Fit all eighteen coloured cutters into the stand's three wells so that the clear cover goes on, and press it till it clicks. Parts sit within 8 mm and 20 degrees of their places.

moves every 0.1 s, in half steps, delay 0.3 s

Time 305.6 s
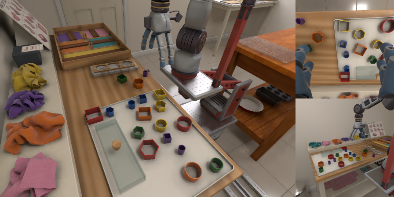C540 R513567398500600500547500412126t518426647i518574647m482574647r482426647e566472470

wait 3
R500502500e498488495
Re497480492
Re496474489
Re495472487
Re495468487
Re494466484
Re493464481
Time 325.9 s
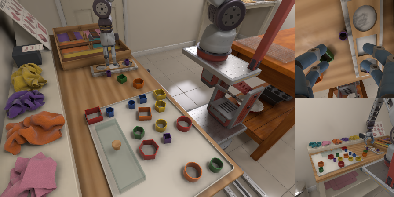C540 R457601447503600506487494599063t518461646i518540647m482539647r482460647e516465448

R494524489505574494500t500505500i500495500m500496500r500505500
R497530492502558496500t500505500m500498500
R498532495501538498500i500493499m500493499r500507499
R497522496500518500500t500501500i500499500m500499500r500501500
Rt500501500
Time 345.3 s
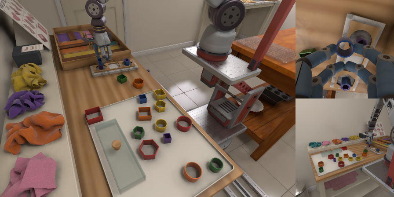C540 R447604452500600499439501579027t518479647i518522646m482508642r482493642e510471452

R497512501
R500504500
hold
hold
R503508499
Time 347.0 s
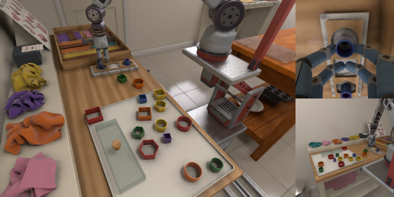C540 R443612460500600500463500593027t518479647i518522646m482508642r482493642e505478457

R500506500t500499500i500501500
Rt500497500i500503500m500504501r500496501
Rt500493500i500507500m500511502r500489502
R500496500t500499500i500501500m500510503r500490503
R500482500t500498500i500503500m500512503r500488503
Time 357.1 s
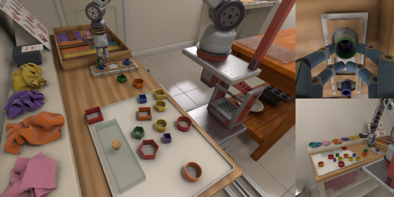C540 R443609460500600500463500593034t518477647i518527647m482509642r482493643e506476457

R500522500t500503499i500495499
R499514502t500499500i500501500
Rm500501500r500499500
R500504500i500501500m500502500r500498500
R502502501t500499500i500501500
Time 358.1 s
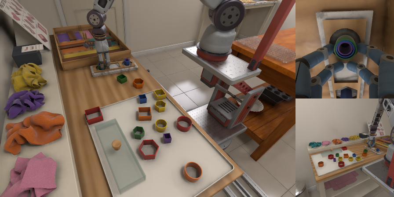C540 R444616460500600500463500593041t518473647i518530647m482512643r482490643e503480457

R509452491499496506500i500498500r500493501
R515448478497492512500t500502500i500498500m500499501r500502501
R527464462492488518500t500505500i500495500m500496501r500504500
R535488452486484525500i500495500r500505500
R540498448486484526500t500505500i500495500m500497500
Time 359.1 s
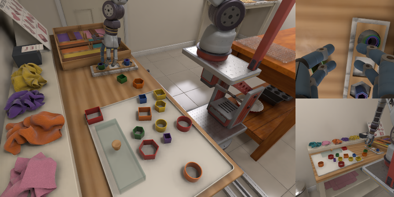C540 R453605447478597487450500586038t518474647i518528647m482526647r482475647e517465454

R519500474490490511500t500498501m500504501
R520500472492490512500
R520500472492490512500
R535500448491482514500
R557502416489472515500
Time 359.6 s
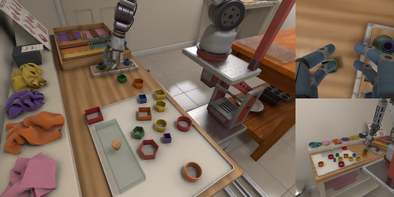C540 R458605439469592477442501582034t518475647i518525647m482525647r482475646e519462453

R571500394490466511500
R575498391496464505500
R576500390497462501500
R574500389498464499500
R572500388498464499500
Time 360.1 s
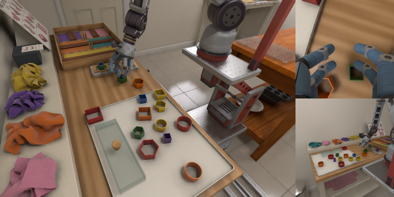C540 R472605419466587463426500567035t518474647i518525647m482525647r482475646e521461447

R576500390500462500500
R574502389500462500500
R574500389498464499500
R572500388498464499500
R572498388498464499500
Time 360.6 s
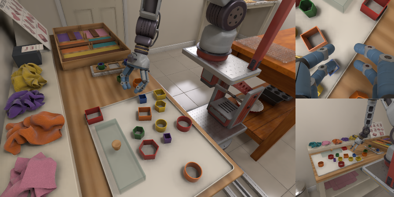C540 R492605390480587454408499539035t518474647i518525647m482525647r482475646e527459429

R572500388499464497500
R573500391501464498500
R572500392500464500500
R569500395498466499500
R554504417498472499500
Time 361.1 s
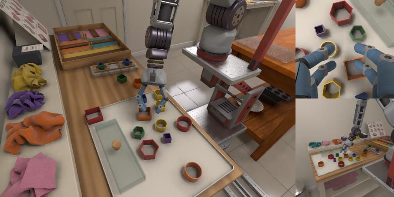C540 R511605360496587450400500507035t518474647i518525647m482525647r482475646e536460411

R537506444498480499500
R520504472498490499500
R508502488
R501500498
hold
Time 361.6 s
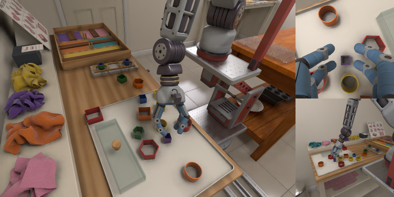C540 R526606338509587451402500482035t518474647i518525647m482525647r482475646e544463397

hold
hold
R496516500
R494532499500498500500
R494544499
R497544501
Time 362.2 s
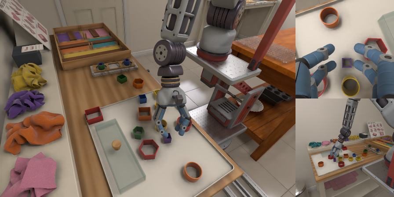C540 R527606338509586451402500482035t518474647i518525647m482525647r482475646e544464396

R499538502
R500524500t500503500i500498500m500498500r500501501
R500510500t500506500i500495500m500494500r500504501
R500506500t500509500i500491500m500491500r500508500
Rt500506500i500493500m500493500r500510500
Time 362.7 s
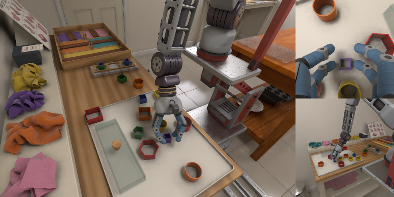C540 R525616338510586451402500481035t518474647i518525647m482525647r482475646e539472391

R500502500t500506500i500495500m500495500r500506500
Rt500502499i500498499m500498499r500502499
R500496500t500504498i500494498m500492497r500507497
R500480500t500506497i500490496m500487495r500512495
R499462502t500507497i500489496m500485495r500514495
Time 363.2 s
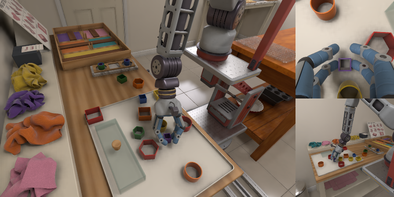C540 R525617338509586451402500481017t518484647i518517647m482519647r482481648e538473390

R495438511m500486495
R486426525
R469440556500498500500i500499499
R451470585500496500500
R439488606500494500500
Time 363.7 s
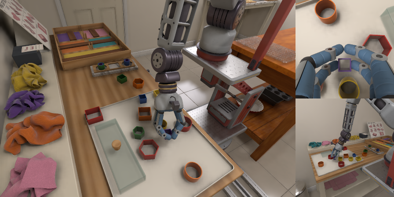C540 R525610339509586451402500481000t518491643i518506643m482518646r482481646e541467395

R436496614501494498500i500499500
R434500619501494498500
R433500621502494501500
R432500623502494501500
R433500621
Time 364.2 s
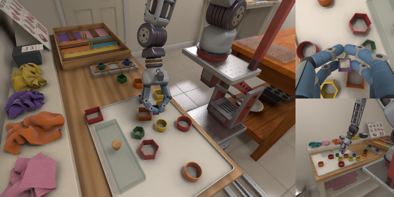C540 R513601361511586451403500478000t518492643i518506642m482518646r482482646e535459413

R433500621500496500500
R435500622502494501500
R433502621502494501500
R435502620502494501500
R434502619500494500500
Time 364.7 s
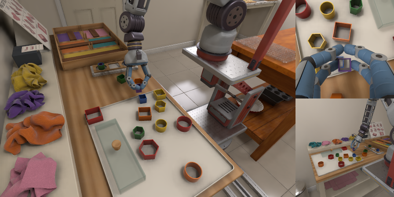C540 R495601393513586451404500473000t518492643i518506643m482518646r482482646e524460434

R434502619501494498500
R433502621503496499500
R434502619502496501500
R434502619502494501500
R435504615502494501500
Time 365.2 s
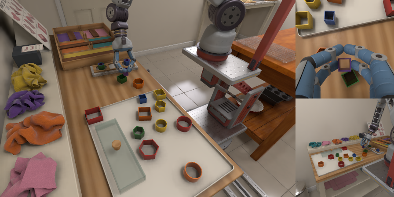C540 R478601425516586452405500468000t518492643i518506643m482518646r482482646e516466454

R443520599500496500500
R455536578500496500500
R474542547
R490534522
R496522505
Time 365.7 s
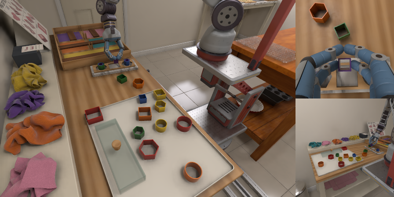C540 R461603456518586453407500464000t518492643i518506643m482518646r482482646e509476472

hold
R501500498
hold
hold
hold
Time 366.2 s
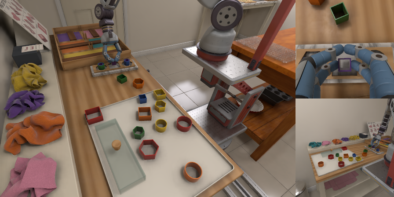C540 R457610462519586453407500463000t518492643i518506643m482518646r482482646e504484476

R502512501
R501524503
R501524503t500497501i500504501m500491497r500509497
R501514503t500489502i500512503m500500499r500500499
R502508501t500484503i500518504m500507500r500494500
R500504500i500515503m500507500r500494500
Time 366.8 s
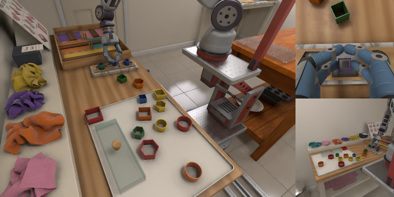C540 R458611462519587453407500463000t518492643i518506643m482518646r482482646e503485476

R500500500m500507500r500494500
R500498500m500503500r500497500
R500496500r500499500
R500494500t500498500i500503500m500501500r500499500
R500480500t500495500i500505500m500504500r500496500
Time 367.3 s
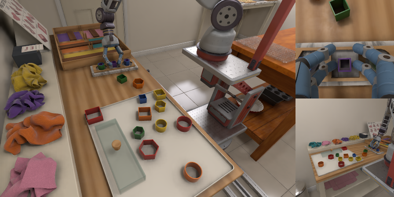C540 R457614463519587453407500463031t518476646i518523646m482524646r482476646e503486477

R501466498
R507460490505500503500
R515462476513500506500
R536474446526502510500
R553488419540504514500
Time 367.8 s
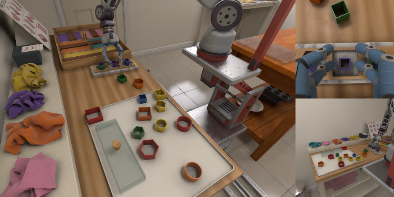C540 R458610463519587453407500463041t518471647i518528647m482528646r482472646e504483476

R563496402547506517500
R566500401547506517500
R569500395538506513500
R572500388527506508500
R576500385517506506500
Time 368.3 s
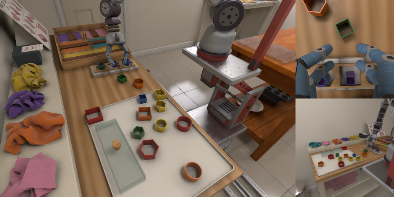C540 R468605448508597478406500465043t518470647i518529647m482529646r482471646e515466458

R576500383507506503500
R573502386500508500500
R570504392498508499500
R558510412499506497500
R541516440
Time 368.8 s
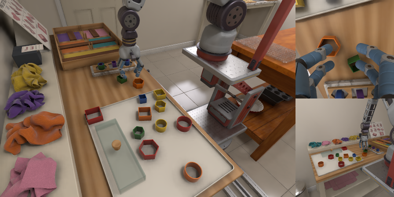C540 R487605419499600500405499470043t518470647i518529647m482529646r482471646e527458432

R521518468498502499500
hold
R501502498
hold
hold
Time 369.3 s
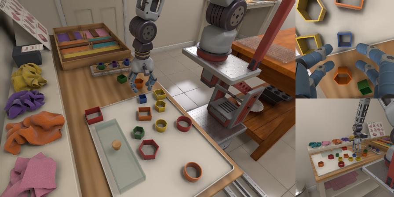C540 R500608399500600500403500474043t518470647i518529647m482529646r482471646e533459418

R497508501
R496522500
R496536498
R498544499
R500538500
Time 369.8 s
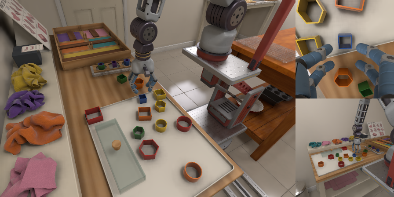C540 R500609399500600500403500474043t518470647i518529647m482529646r482471646e532459418

R500526500
R500514500t500504500i500496500m500497500r500503500
Rt500507500i500493500m500493500r500507500
R500502500t500510500i500490500m500490500r500510500
R500502500t500502500i500498500m500499500r500501500
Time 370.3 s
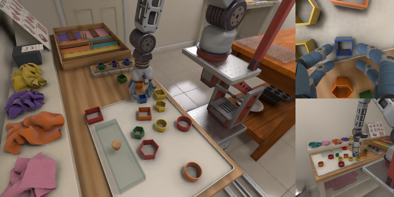C540 R499618399500600500403500474043t518470647i518529647m482529646r482471646e526466414

Rt500504498i500493498m500494498r500506498
Rt500507497i500489496m500491497r500509497
R502490501t500509497i500486495m500488496r500512496
R502472501i500487496
R497448505500504500500t500510498m500495499r500505499
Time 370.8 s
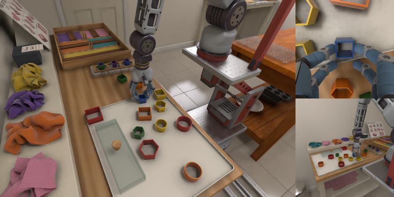C540 R499619399500600500403500474030t518477647i518523647m482523646r482477646e525467414

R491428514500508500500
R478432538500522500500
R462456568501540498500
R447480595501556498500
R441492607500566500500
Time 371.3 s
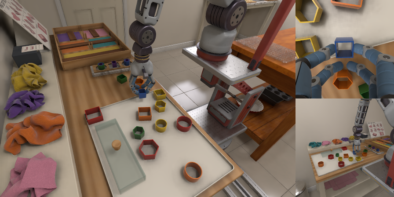C540 R499609400499600500403499477027t518479646i518522646m482511643r482490643e531459419

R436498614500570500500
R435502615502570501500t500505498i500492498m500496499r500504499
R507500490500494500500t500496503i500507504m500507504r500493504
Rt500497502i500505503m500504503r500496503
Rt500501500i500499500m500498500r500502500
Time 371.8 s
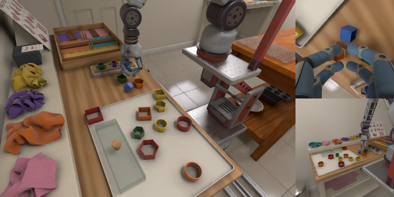C540 R485603424500600499404500527007t518487644i518510643m482510643r482490643e528457436

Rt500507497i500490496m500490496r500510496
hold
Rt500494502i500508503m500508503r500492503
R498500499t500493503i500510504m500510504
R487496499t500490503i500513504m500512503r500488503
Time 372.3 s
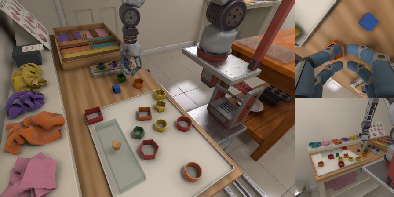C540 R486603423500600499403500525008t518488645i518511644m482511645r482489645e528456435

R471490495t500491501i500511501m500510501r500490501
R447490491t500490500i500511500m500511500r500489500
R426496488502500501500t500489500i500512500m500512500r500488500
R430500489t500489500i500512500m500512500r500488500
R451500492t500489500i500512500m500512500r500488500
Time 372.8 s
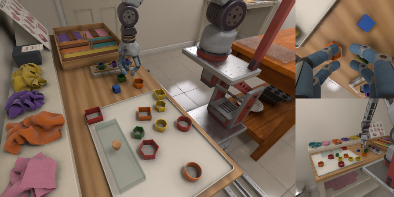C540 R483602422500600499403500524022t518481647i518519646m482519646r482481646e528457435

R473500496t500489500i500512500m500512500r500488500
Rt500489500i500512500m500512500r500488500
Rt500489500i500512500m500512500r500488500
Rt500490500i500511500m500511500r500489500
Rt500493500
